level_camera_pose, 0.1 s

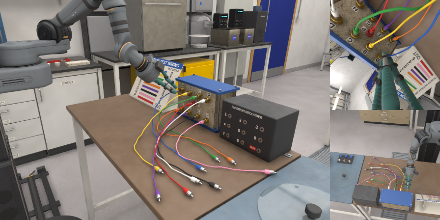R 36 322 1066, 64 64 42, -53 77 -36, 16. Base. Camera 473, 0 37 93, 100 0 0
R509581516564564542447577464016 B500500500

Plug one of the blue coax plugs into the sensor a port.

R510581517564564542447577464000
